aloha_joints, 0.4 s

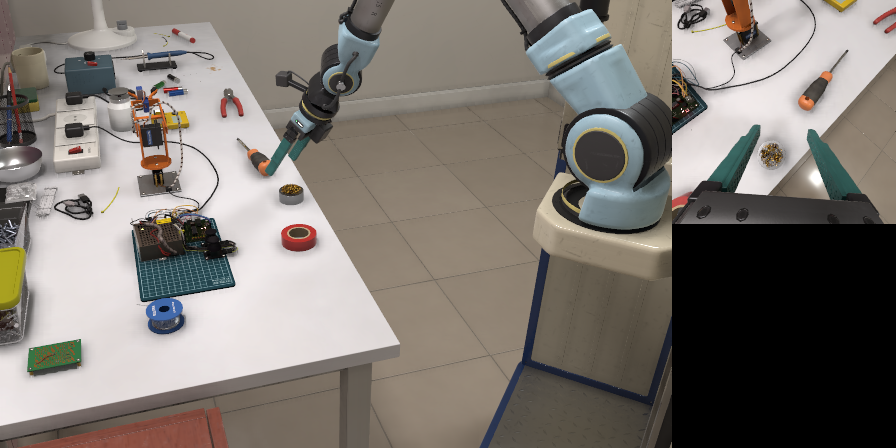R joints 105 39 3 113 136 5 35, 44 -735 68, -3 -53 -85, -100 6 0, 68. Torso joints 605. Camera 1126 -53 685, -76 -40 -51, -47 89 0
[1.839, 0.688, 0.054, 1.966, 2.381, 0.088, 0.604, 0.85, 0.605]

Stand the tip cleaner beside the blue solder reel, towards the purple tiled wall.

[1.714, 0.661, -0.071, 2.060, 2.437, 0.168, 0.602, 0.85, 0.605]
